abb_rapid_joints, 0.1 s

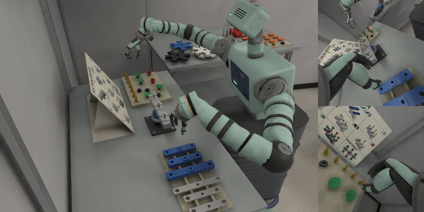R joints 60 85 -27 91 107 -86 41, 579 -417 153, 0 1 -100, 100 9 0, 30, tips 13 18 104, 18 60 105, 4 61 105. L joints 62 76 -29 113 134 -87 0, 466 209 121, 0 -1 -100, -26 96 -1, 44, tips 13 -11 104, 18 -68 106, 3 -68 105. Torso joints 181. Base. Camera 656 911 750, -13 -80 -58, -98 18 -3
T_ROB_R: MoveAbsJ [60.1,85.1,-26.8,91.1,107.2,-86.1,41.2], vmax, fine, tool0;
T_ROB_R: g_MoveTo 29.7;
T_ROB_R: Set_thumb [12.6,18.0,104.4];
T_ROB_R: Set_index [17.7,60.0,105.0];
T_ROB_R: Set_middle [3.5,60.7,105.1];
T_ROB_L: MoveAbsJ [61.5,76.3,-29.2,112.8,134.3,-87.4,0.1], vmax, fine, tool0;
T_ROB_L: g_MoveTo 44.2;
T_ROB_L: Set_thumb [12.9,-11.1,104.4];
T_ROB_L: Set_index [17.7,-67.7,105.6];
T_ROB_L: Set_middle [3.5,-68.1,105.3];
Set_torso [181.2];
Set_base [0.0,0.0,0.0];

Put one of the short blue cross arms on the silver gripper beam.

T_ROB_R: MoveAbsJ [60.3,81.3,-27.4,85.5,104.1,-84.5,36.1], vmax, fine, tool0;
T_ROB_R: g_MoveTo 29.5;
T_ROB_R: Set_thumb [12.6,18.3,104.7];
T_ROB_R: Set_index [17.7,60.2,105.1];
T_ROB_R: Set_middle [3.5,60.2,104.9];
T_ROB_L: MoveAbsJ [59.1,74.8,-29.1,111.3,136.4,-89.8,-7.2], vmax, fine, tool0;
T_ROB_L: Set_thumb [13.0,-10.8,104.5];
T_ROB_L: Set_index [17.7,-67.9,105.6];
T_ROB_L: Set_middle [3.5,-68.3,105.3];
Set_base [0.1,-0.2,0.0];
